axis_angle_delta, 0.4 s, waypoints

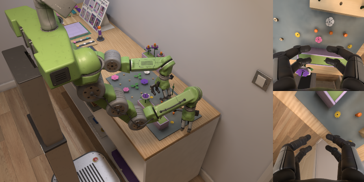R 547 -358 85, 0 0 -100, 72 69 0, 40, tips 18 -28 147, 18 28 146, -18 28 147, -18 -28 146. L 560 -105 103, -12 0 -99, 9 -100 -1, 37, tips 18 26 130, 18 -26 130, -18 -26 130, -18 26 130. Base. Camera -178 -898 1180, 42 59 -69, 82 -57 0

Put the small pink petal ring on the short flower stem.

right position: 0.0 0.0 0.0; gripper: 4.0; thumb: 0.0 0.1 0.0; index: 0.0 0.0 0.0; middle: 0.0 0.0 0.0; ring: 0.0 0.0 0.0
left position: -0.2 0.0 -2.2; rotation: -0.11 0.05 -0.99 6.8; gripper: 3.7; thumb: 0.0 0.1 0.0; index: 0.0 0.0 0.0; middle: 0.0 0.0 0.0; ring: 0.0 0.0 0.0
base: 0.0 0.0 0.0
